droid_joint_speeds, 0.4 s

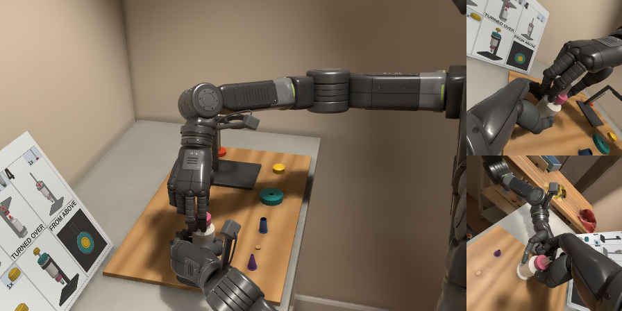R joints 89 -1 -76 54 106 -74 -53, 520 133 124, -1 0 -100, -25 97 0, 34, tips 15 22 124, 24 71 125, 7 71 125, -10 40 66, -21 39 59. L joints 13 26 -6 110 63 -45 44, 517 137 75, 19 -92 -34, -98 -20 0, 38, tips 15 -20 124, 24 -73 126, 7 -73 125, -10 -43 56, -22 -42 51. Torso joints 226. Base. Camera 154 815 700, 35 -80 -49, -92 -40 -1

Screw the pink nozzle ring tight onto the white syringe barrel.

[0.00, 0.00, 0.00, 0.00, 0.00, 0.00, 0.00, 0.76, 0.000, 0.006, 0.000, 0.000, -0.007, 0.000, 0.000, -0.016, 0.000, 0.000, 0.000, 0.000, 0.000, 0.000, 0.000, 0.00, 0.00, 0.00, 0.00, 0.00, 0.00, 0.00, 0.76, 0.000, 0.000, 0.000, 0.000, 0.000, 0.000, 0.000, 0.000, 0.000, 0.000, 0.000, 0.000, 0.000, 0.000, 0.000, 0.000, 0.000, 0.000, 0.000]
